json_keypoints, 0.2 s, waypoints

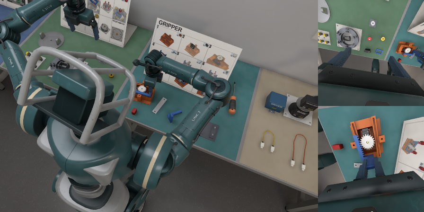R 428 -30 87, -1 3 -100, 99 15 0, 19. L 444 302 282, -1 0 -100, 1 -100 0, 110. Base. Camera -153 -279 1040, 46 16 -87, 40 -92 4
{"right": {"points": [428.4, -33.7, 206.6, 408.5, -33.0, 86.7, 447.0, -27.3, 86.7]}, "left": {"points": [445.6, 301.6, 401.5, 445.1, 236.6, 281.5, 443.8, 366.6, 281.6]}, "base": [0.0, 0.0, 0.000]}

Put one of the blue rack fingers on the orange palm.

{"right": {"points": [429.9, -33.9, 205.6, 418.6, -31.9, 85.7, 439.7, -28.8, 85.7]}, "left": {"points": [445.5, 301.5, 401.6, 445.1, 236.6, 281.5, 443.7, 366.6, 281.6]}}
